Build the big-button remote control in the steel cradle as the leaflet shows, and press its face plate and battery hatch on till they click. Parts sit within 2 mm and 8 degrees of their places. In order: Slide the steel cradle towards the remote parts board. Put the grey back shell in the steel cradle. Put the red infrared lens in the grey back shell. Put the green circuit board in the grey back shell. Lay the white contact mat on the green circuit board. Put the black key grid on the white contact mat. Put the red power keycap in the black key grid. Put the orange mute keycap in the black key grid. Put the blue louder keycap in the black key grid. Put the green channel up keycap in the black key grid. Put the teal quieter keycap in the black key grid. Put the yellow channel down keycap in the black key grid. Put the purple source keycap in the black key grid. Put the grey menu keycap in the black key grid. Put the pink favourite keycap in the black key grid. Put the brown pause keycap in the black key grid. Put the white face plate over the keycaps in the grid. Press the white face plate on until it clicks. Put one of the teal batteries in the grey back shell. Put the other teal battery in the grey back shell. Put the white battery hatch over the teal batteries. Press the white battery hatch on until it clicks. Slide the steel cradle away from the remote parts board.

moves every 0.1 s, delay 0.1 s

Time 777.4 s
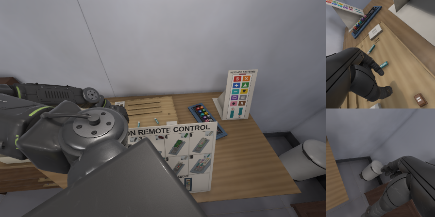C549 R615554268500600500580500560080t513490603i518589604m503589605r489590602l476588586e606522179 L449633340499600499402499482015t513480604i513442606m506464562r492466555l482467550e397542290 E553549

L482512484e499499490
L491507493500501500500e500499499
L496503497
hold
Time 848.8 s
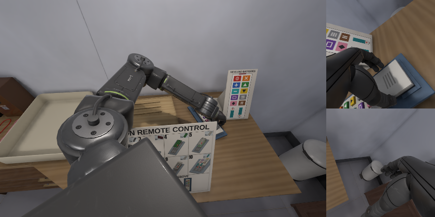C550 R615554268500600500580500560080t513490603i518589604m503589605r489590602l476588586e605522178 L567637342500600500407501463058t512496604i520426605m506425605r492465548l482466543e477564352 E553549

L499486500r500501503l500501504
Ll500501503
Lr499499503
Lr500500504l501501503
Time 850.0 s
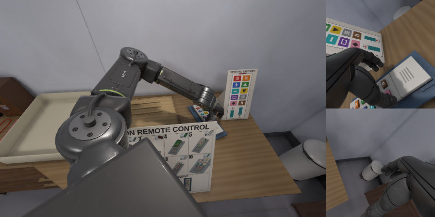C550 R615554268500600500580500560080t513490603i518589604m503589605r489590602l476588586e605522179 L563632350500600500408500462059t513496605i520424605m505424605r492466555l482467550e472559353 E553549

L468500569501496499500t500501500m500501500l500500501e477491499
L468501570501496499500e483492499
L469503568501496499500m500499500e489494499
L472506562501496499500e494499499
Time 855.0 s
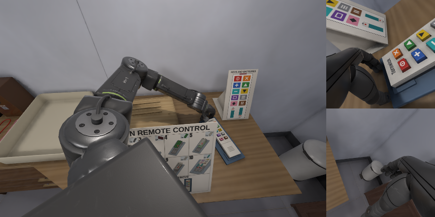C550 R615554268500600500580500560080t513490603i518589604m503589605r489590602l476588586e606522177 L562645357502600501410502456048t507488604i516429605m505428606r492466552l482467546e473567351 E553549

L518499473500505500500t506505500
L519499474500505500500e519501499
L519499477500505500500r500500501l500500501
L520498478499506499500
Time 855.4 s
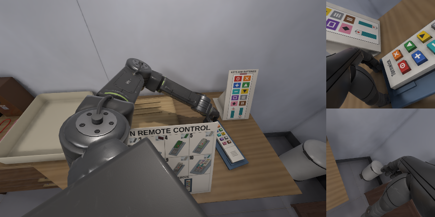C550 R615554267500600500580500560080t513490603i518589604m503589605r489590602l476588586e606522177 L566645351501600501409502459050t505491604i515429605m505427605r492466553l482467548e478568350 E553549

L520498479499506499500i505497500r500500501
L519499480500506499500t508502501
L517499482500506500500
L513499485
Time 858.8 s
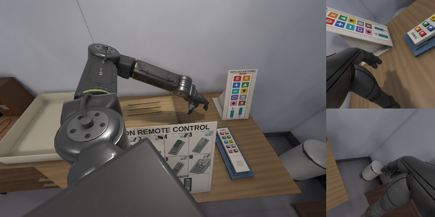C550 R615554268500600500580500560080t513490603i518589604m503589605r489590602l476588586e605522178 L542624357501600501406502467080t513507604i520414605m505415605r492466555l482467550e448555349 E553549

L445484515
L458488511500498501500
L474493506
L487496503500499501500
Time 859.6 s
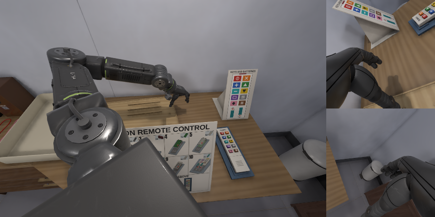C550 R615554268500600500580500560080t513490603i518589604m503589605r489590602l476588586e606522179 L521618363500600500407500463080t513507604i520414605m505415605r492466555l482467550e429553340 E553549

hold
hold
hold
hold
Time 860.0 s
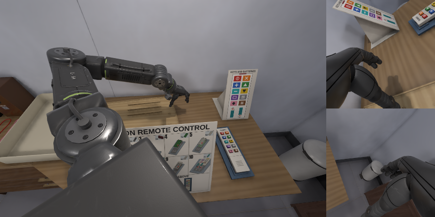C550 R615554268500600500580500560080t513490603i518589604m503589605r489590602l476588586e606522179 L521618363500600500407500463080t513507604i520414605m505415605r492466555l482467550e429553340 E553549

hold
hold
hold
hold
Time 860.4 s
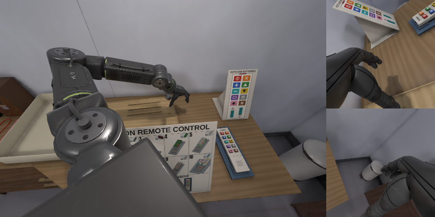C550 R615554268500600500580500560080t513490603i518589604m503589605r489590602l476588586e606522179 L521618363500600500407500463080t513507604i520414605m505415605r492466555l482467550e429553340 E553549

done
